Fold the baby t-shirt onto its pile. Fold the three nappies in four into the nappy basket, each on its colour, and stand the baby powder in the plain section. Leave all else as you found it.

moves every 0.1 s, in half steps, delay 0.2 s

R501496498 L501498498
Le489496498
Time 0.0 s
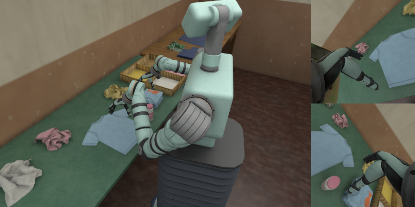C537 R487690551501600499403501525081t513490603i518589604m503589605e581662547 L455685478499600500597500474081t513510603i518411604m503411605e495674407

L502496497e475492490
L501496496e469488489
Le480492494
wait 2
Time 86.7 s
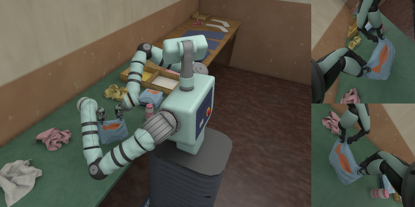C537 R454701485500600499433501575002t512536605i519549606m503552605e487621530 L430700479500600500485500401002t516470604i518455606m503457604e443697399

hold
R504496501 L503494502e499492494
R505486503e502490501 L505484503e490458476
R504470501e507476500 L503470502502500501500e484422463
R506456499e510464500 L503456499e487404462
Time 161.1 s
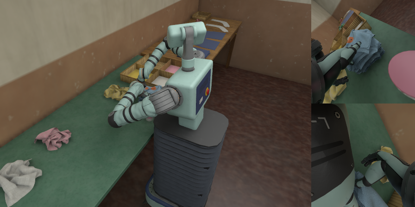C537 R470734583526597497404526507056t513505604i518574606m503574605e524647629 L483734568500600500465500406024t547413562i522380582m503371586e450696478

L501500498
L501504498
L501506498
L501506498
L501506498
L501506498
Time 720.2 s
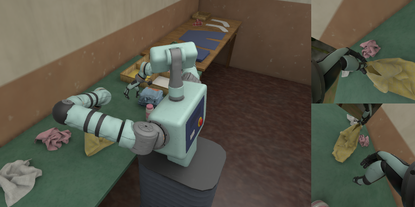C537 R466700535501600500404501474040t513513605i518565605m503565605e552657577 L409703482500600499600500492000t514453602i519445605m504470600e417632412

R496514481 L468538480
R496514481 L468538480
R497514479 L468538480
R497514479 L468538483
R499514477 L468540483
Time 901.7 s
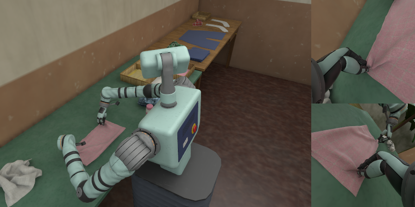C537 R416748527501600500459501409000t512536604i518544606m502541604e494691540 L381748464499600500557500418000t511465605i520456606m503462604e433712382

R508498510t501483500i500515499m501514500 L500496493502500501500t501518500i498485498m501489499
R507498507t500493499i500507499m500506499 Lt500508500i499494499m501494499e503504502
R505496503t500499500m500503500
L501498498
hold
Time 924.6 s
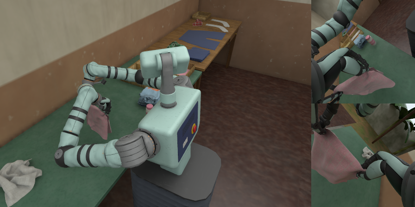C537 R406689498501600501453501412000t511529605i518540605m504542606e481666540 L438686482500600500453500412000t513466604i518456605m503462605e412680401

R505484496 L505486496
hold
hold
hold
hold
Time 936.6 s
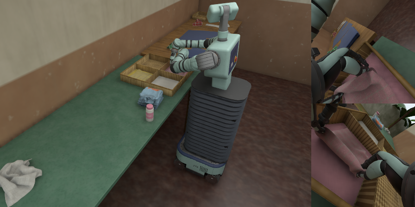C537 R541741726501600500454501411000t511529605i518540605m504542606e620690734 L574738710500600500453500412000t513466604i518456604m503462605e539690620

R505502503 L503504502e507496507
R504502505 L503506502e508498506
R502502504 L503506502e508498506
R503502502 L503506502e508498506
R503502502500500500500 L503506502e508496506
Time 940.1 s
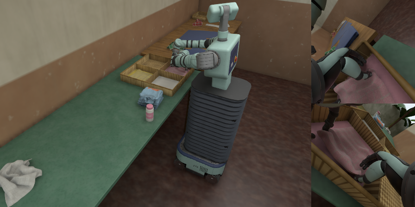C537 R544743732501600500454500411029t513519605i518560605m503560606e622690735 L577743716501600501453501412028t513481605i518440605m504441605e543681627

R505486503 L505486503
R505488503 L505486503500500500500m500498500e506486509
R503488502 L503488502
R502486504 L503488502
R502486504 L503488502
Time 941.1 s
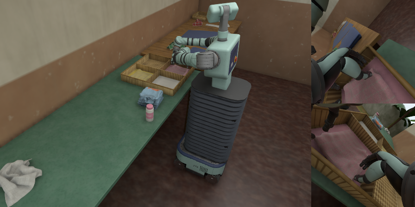C537 R546738735501600500454501411029t513519605i518560605m503560606e623687737 L578738719500600501453501412028t513481605i518440605m504441605e544676630

R503486499 L503486499m500498501
R502486501 L503484499m500497501
R502486501 L503484499
R503486499 L501486498e501488506
R504486498 L501486498m500499500e501486506
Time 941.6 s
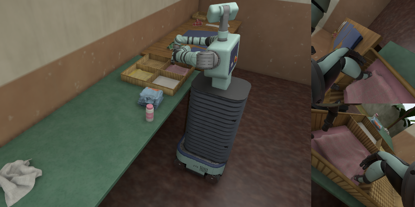C537 R546735736501600500454501411029t513519605i518560605m503560606e624686737 L579735719500600501453501412028t513481605i518440605m504440605e544673631

R502486497 L501486498m500502500e502490504
R501486498 L501486498e502492504
R503484499 L502486497
R504484498 L501486496
R502488497 L501488496
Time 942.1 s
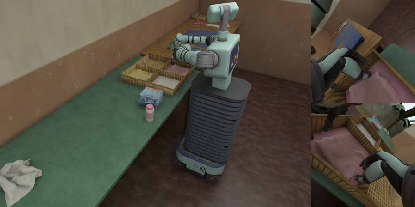C537 R546732736501600500454501411029t513519605i518560605m503560606e624684738 L579732720500600501453501412029t513481605i518440605m504439606e544670632

hold
hold
R499492497 L499494497
R498478496t500497500i500503500m500503500 L495478494500498500500t500504500i500497500m500497500e490480500
R496462492 L487460487500496500500e477456499
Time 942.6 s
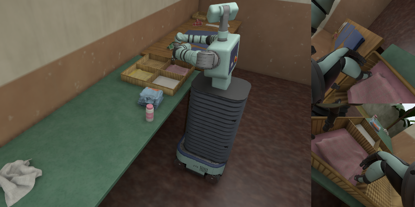C537 R547731736501600500454501411029t513519605i518560605m503560606e625684739 L579730720500600501453501412028t513481605i518440605m504440606e543669632

R492446487500502500500t500497500 L480448479500494500500e465448491
R489438485500504500500 L473444472500492500500e459454482
R487446484500504500500 L468450466500490500500e453468473
R486458481500504500500 L462458460500490500500
R484468477499504502500 L456464458498490499500
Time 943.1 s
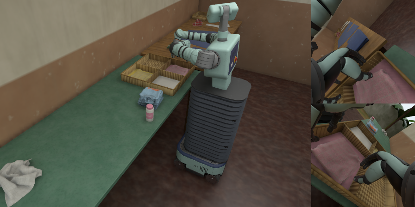C537 R545720735501600500453501412034t513516605i518563605m503563606e624679741 L574721717500600501457501410035t513484605i518437605m503437606e535658630

R484470477499504502500 L451466454498488499500
R483472476500504500500 L447470449498488499500
R482474473500506500500 L445472446500488500500
R479476471500506500500 L444476444499488502500
R477478470500504500500 L444478444497490501500
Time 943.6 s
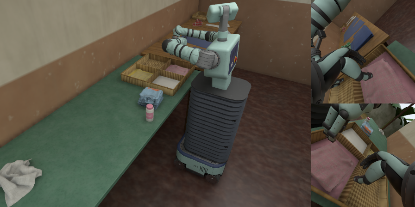C537 R540712729500600500449500414034t513516605i518563605m503563606e621675741 L562711705500600501467501406035t513485605i518437605m503437606e521649619

R477480470500504500500 L444482444498490499500
R478484468500504500500 L444484444498488499500
R480486469500504500500 L445488446497488501500
R483488469499506502500 L446490444499488502500
R483492469499506502500 L446492444500488500500
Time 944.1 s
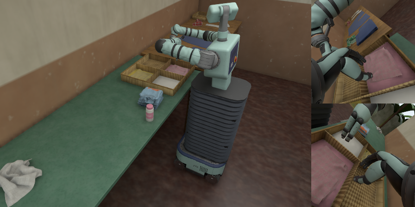C537 R534707722501600500445501416034t513516605i518563605m503563606e616674741 L546706691500600501478501403035t513485605i518437605m503437606e510643602

R484492470500504500500 L448496445498486499500
R485492468500504500500 L448496445498486499500
R485494468500506500500 L448494445500486500500e487488440
R484494467502506501500e481510489 L449496443499488502500
R485494465502506501500 L449496443499488502500
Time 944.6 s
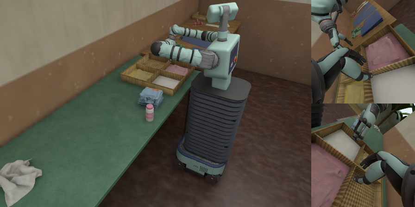C537 R529705714501600500441500419034t513516605i518563605m503563606e612674739 L531705676500600501490501401035t513485605i518437605m503437606e504641585

R485496465500506500500 L451498445500486500500
R484494467 L448496445500486500500
R485496465499504502500 L448496445498486499500
R486496464499506502500 L451496445498486499500
R486496464500506500500 L452496443499488502500
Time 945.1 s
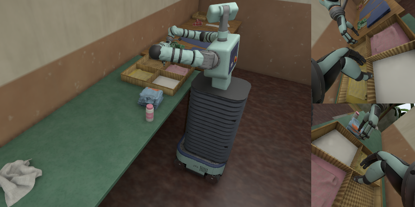C537 R524705705501600500437501422034t513516605i518563605m503563606e607675737 L517704661499600501503501400035t513485605i518437605m503437606e502639568

R486496464500506500500 L452496443499488502500
R486496464500506500500 L453498441500486500500
R484496463500504500500 L453500441500486500500
R485496461500504500500 L453498441500486500500
R487498462499506502500 L455498445499488502500
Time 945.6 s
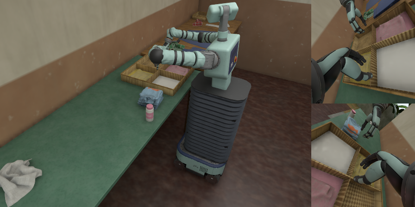C537 R520704695501600500433500426034t513516605i518563605m503563606e602676734 L503704645499600501515501401035t513485605i518437605m503437606e504638551

R490496472 L466496457499490502500
R495496479500502500500 L478496473498492499500
R500498490 L490498486
hold
hold
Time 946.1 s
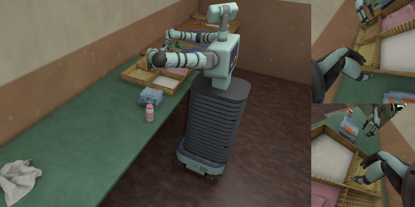C537 R516704687501600500430500428034t513516605i518563605m503563606e597676732 L492704632500600500526501403035t513485605i518437605m503437606e507637540

hold
hold
hold
L503496502
R503498502
hold
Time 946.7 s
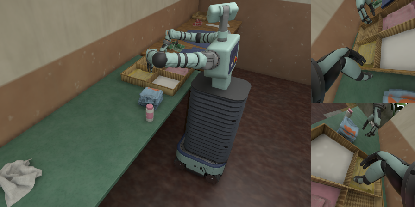C537 R516704686501600500430500428034t513516605i518563605m503563606e597676732 L491704632500600500526500403035t513485605i518437605m503437606e507637540

R503498499
hold
hold
B500502500
B500506500
B500511500
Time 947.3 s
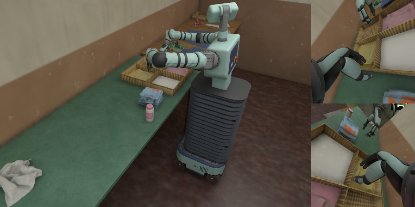C537 R516705687501600500430500428034t513516605i518563605m503563606e597676732 L491704632500600500526500403035t513485605i518437605m503437606e507637540

L501498496 B500515500
B500520500
B501524500
B501528500
B500532501
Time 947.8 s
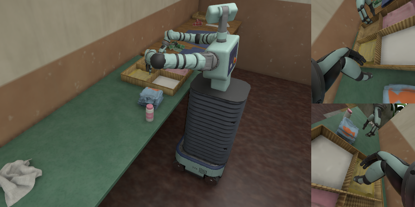C537 R513705681501600499430500428034t513516605i518563605m503563606e594676726 L488704627500600500526500403035t513485605i518437605m503437606e504637534

B500537501
B501541500
B501544500
B500547501
B500551501
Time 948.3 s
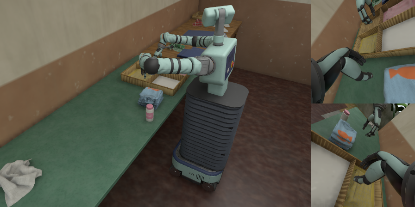C537 R504704665501600500430500428034t513516605i518563605m503563606e584676709 L479704610500600500526500403035t513485605i518437605m503437606e495637518

B501555500
B501558500
B501560501
B501562501
B501565501
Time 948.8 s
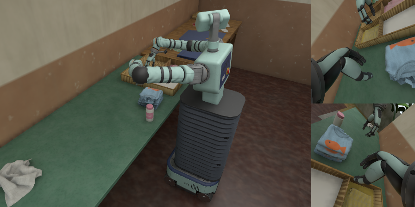C537 R490705639501600500430500428034t513516605i518563605m503563606e570676684 L465704585500600500526500404035t513485605i518437605m503437606e481637492

B501567501
B501569501
B501571500
B501572500
B500573501
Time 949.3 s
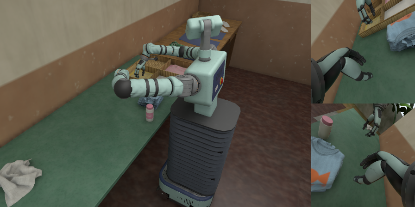C537 R472705607501600500431500428034t513516605i518563605m503563606e552676653 L447704553500600500527500404035t513485605i518437605m503437606e464637460

B500574501
B501574501
B501574501
B501575501
B501574501
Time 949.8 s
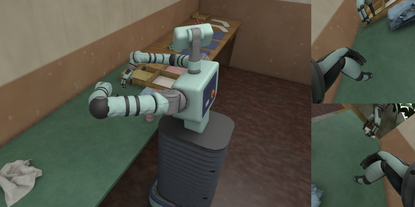C537 R452704571501600500431500428034t513516605i518563605m503563606e532676617 L428704517500600500527500404035t513485605i518437605m503437606e444637425

B501573501
B501573500
B501572500
B501570501
B501568501
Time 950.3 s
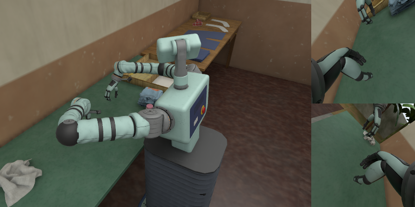C537 R432705535501600500431500428034t513516605i518563605m503563606e512676581 L408704481500600500527500404035t513485605i518437605m503437606e425637389

B501566501
B501565501
B501563500
B501559500
B501556501
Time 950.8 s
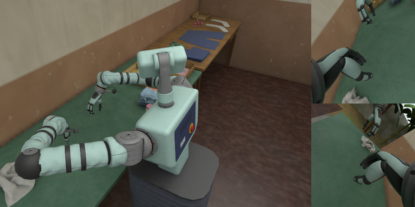C537 R414705502501600500431500427034t513516605i518563605m503563606e494676548 L390704448500600500528500404035t513485605i518437605m503437606e407637355

B500554501
B500550500
B501547500
B501543501
B500539501
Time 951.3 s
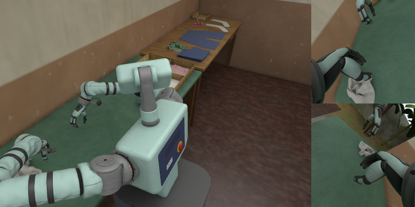C537 R399705475501600500431501427034t513516605i518563605m503563606e479676522 L375704420500600500528500404035t513485605i518437605m503437606e393637328

B500536500
B501532500
B501527500
B500523500
B500519500
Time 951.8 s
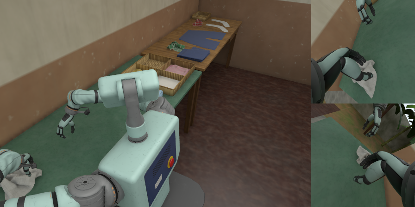C537 R389704456501600500432501427034t513516605i518563605m503563606e469676503 L365704401500600500528500404035t513485605i518437605m503437606e383637310

B500514500
B500510500
B500505500
hold
hold
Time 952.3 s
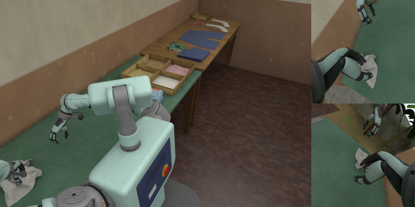C537 R384704448501600500432501427034t513516605i518563605m503563606e464676494 L361704393500600500528500404035t513485605i518437605m503437606e378637301

hold
hold
hold
R495504497 L495506497500506500500
R488514497 L487516498500514500500
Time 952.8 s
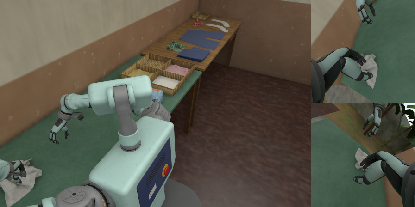C537 R384705448501600500432500427034t513516605i518563605m503563606e464676494 L361704393500600500528500404035t513485605i518437605m503437606e378637301

R478522497 L479524498500520500500
R471528497 L473530496500524500500
R470530494 L472534495500528500500
R470532494 L470536494502528501500
R472532495502498501500 L470536494502528501500
